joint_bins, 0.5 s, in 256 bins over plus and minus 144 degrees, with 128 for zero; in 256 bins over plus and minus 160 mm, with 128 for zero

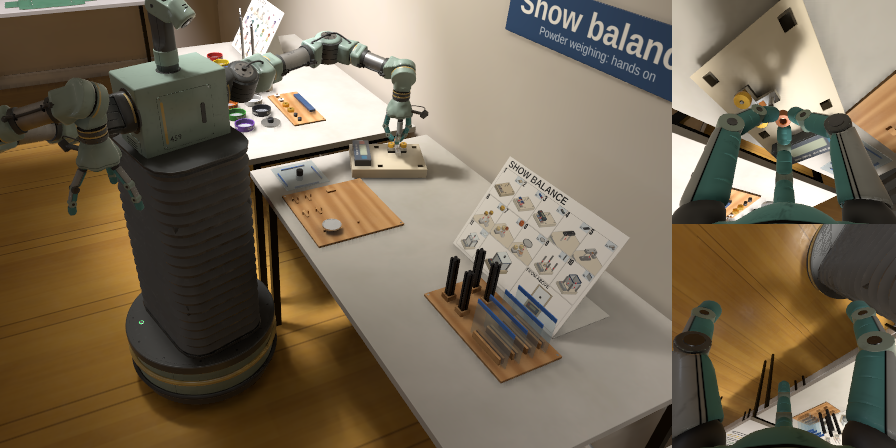R joints 125 67 -94 123 -112 134 100, 339 -328 305, 0 0 -100, 0 100 0, 142, tips 0 -82 147, 71 41 147, -71 41 147. L joints 61 100 -71 81 -113 98 -88, 266 695 108, -1 -1 -100, 77 -63 1, 13, tips 0 14 146, 13 -7 146, -13 -7 146. Torso joints 282. Base. Camera 1520 -662 1029, -62 54 -58, 64 77 2

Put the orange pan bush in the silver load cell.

128 128 128 128 128 128 128 255 128 128 128 128 128 128 128 128 128 127 127 126 126 130 125 128 0 128 128 128 128 128 128 128 127 129 128 128 128 128
